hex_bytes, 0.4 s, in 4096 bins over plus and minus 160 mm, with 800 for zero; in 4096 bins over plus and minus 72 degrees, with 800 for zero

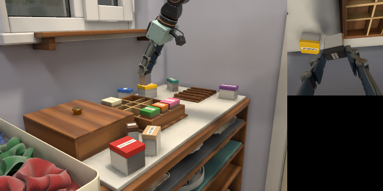R 7 139 878, -37 85 36, -53 12 -84, 47. Camera 1080, -1 27 96, 100 3 0

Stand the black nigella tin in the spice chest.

83BD5E7268688188D1BD4
